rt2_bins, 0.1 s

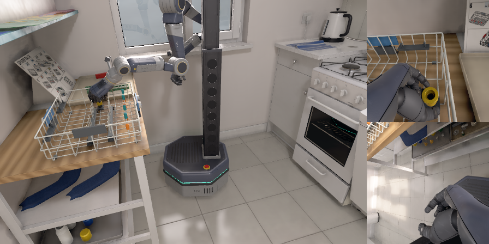R 68 -3 828, -60 77 -22, 67 33 -67, 12, tips 15 27 124, 15 66 125, 7 43 74, -10 41 66, -21 39 60. L 485 351 880, 31 -40 -86, -79 -61 0, 28, tips 15 -17 125, 15 -76 126, 6 -44 70, -10 -41 63, -21 -40 56. Base. Camera -1 1399 1328, 5 -87 -50, -100 -2 -6

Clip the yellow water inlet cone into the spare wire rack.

0 128 128 128 128 128 128 222 128 128 128 128 128 128 128 128 128 128 128 128 128 128 128 128 128 128 128 128 127 179 128 128 128 128 128 128 128 128 128 128 128 129 128 128 129 128 128 128
